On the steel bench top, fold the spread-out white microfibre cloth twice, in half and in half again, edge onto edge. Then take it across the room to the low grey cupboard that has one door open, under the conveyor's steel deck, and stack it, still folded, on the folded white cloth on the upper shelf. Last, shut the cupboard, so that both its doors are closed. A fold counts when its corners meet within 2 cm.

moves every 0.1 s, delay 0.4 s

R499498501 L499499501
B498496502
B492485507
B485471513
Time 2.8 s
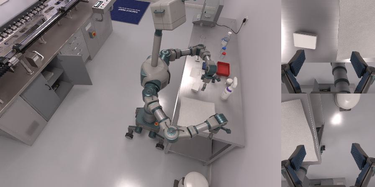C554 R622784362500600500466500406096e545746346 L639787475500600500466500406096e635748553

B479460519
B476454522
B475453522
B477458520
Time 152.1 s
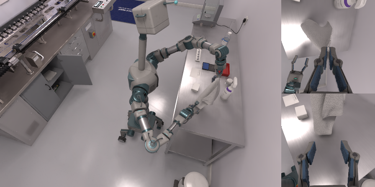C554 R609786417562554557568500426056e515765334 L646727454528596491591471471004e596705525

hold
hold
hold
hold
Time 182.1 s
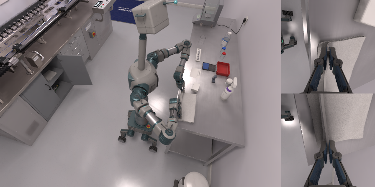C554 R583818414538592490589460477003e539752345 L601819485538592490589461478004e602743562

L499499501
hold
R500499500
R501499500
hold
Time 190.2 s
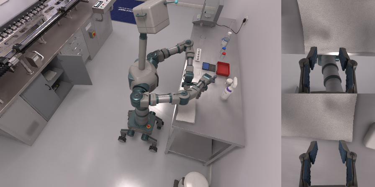C554 R630809465490599488520513597048e575750418 L602810471505599486478487403049e604736555

hold
hold
B500501500
B498509500
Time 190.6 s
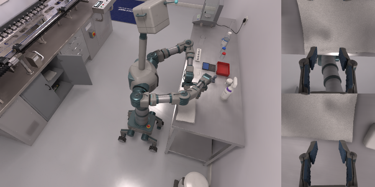C554 R630809465491599488520513597048e575750418 L603810471505599486478487403049e604736554

B496521500
B495528499
L500499508 B496523500
hold
hold
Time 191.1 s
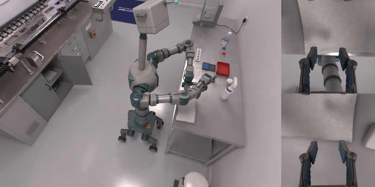C554 R630809466491599489520513597048e575750419 L603810471505599486479488403049e604736556

hold
hold
hold
hold
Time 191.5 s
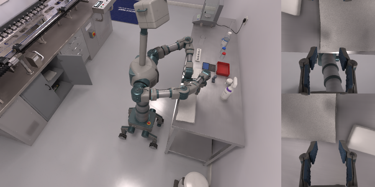C554 R631809477490599488520514597048e577750429 L604810483505599485479487403049e605737566

hold
hold
R499499502
hold
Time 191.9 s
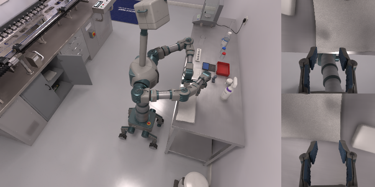C554 R631809473491599489520513597048e576750426 L603810479505599487478488403049e605736563

R498504499 L498504499
R496521501 L496521502
R495534504 L495534505
R497529503 L497528504500500501500
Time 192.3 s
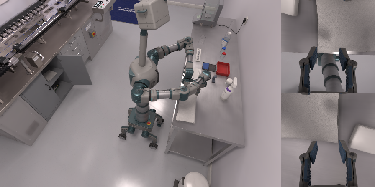C554 R631809475490599488520513597048e576750428 L604810481505599486479487403049e605736565

R498516501 L498516502
R498505499 L498506500
R498500499
L499498499
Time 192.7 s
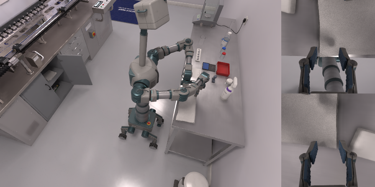C554 R630816476490599489520513597048e576755429 L603817482505599486479487403049e606741565

hold
hold
R498500499 L499500500
R498501499 L499501499
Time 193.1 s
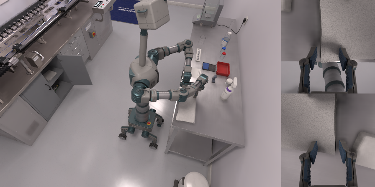C554 R630823477490599488520513597048e576758430 L603823483504599486479487403049e606744565

R498501499 L498501499
R498501499 L498501499
R498501498 L499501499
R498500498500499500492 L499500499500500499491
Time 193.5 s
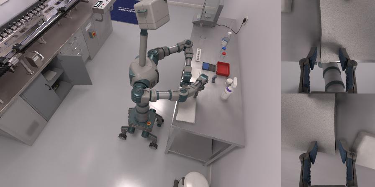C554 R631823477490599488520513597048e576758430 L603824483504599486479487403049e606744565

R497500496 L498500497
R497501494500500500485 L498500495500500500490
R498501493 L498500494500500500490
R498501493500500500490 L498501494500500500490
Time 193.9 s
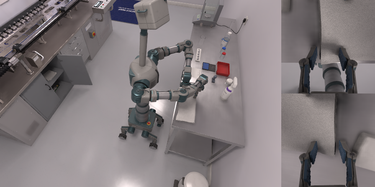C554 R630824477491599488520513597049e576759430 L603825483504599486479487403049e606745565

R497501494500500500490 L498501495500500500490
R497501494500500500490 L498501495500500500490
R498501494500500500490 L498501495501500500490
R498501495500500500492 L498501496501500500491
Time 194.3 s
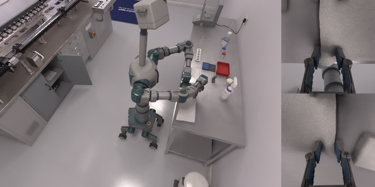C554 R630824476491599489519513597030e576759428 L603825481504599486479487403031e607745563

R498501495500500500494 L498502496500500500493
R498502495500500500495 L498502496500500500494
R498502496500500501495 L498501497500500500495
R499502497500501501495
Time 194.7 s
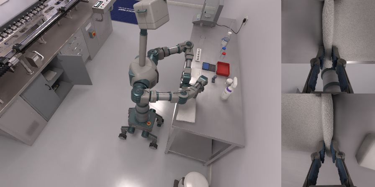C554 R630824473491599489519513597013e576759425 L602825479504599486479487403014e607745561

hold
hold
R496489487502500499500 L496489488502499500500
R492477476503499499500 L492477477504499500500
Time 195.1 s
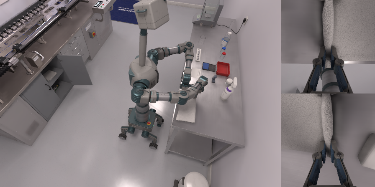C554 R629824472491599488519513597009e576759424 L602825478504599485479487403009e608745560

R491471470504500500500 L490471471505499499500
R490469471504500500500 L490469471504499499500
R490468473504500499500 L490468473504499499500
R491468473504500499500e492484469 L491469475504500499500
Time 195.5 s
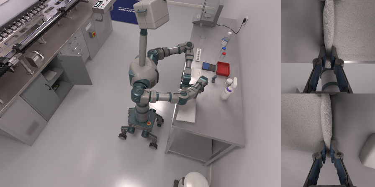C554 R629822470491599489520513597008e576758421 L602823476504599486479487403009e608745558

R492469473504500500500e491483472 L491471474504500500500
R492470473504499500500 L491472473504499500500
R491471472504499500500 L491472472503499499500
R491474473503500500500 L491475474503499499500
